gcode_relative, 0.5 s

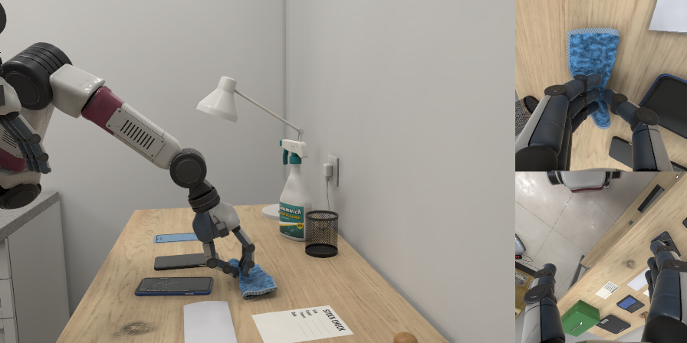R 452 85 1155, 0 0 -100, 0 100 0, 126, tips 0 -75 145, 23 74 147, 0 74 147, -23 74 147. L 650 454 917, 26 31 -91, -59 -70 -40, 3, tips 0 11 144, 23 -9 146, 0 -9 147, -23 -9 147. Camera 1217 -204 1261, -61 78 -16, 79 61 -1

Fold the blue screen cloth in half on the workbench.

T2 G91 G1 X38.8 Y45.8 Z31.7 A-16.0 B13.0 C-1.8 S0.8
